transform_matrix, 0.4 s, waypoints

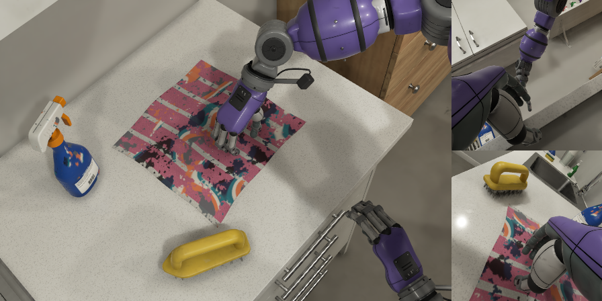R 480 -441 37, -1 0 -100, 77 64 -1, 38, tips 15 20 124, 21 73 125, 4 73 125, -12 74 122. L 261 -265 5, 44 -77 -47, -23 41 -89, 50, tips 15 -15 124, 21 -79 125, 4 -79 125, -12 -80 122. Camera 455 91 883, 6 -52 -85, -100 3 -9
right matrix: -0.639 0.769 -0.005 0.480 0.769 0.639 -0.002 -0.441 0.001 -0.005 -1.000 0.037; gripper: 0.038; thumb: 0.015 0.020 0.124; index: 0.021 0.073 0.125; middle: 0.004 0.073 0.125; ring: -0.012 0.074 0.122
left matrix: -0.869 -0.227 0.439 0.261 -0.494 0.406 -0.769 -0.265 -0.003 -0.885 -0.465 0.005; gripper: 0.050; thumb: 0.015 -0.015 0.124; index: 0.021 -0.079 0.125; middle: 0.004 -0.079 0.125; ring: -0.012 -0.080 0.122

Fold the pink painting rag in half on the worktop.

right matrix: -0.638 0.770 -0.004 0.480 0.770 0.638 -0.002 -0.441 0.001 -0.004 -1.000 0.034; index: 0.021 0.074 0.125
left matrix: -0.870 -0.229 0.437 0.262 -0.494 0.406 -0.769 -0.265 -0.001 -0.884 -0.467 -0.001; thumb: 0.015 -0.014 0.124
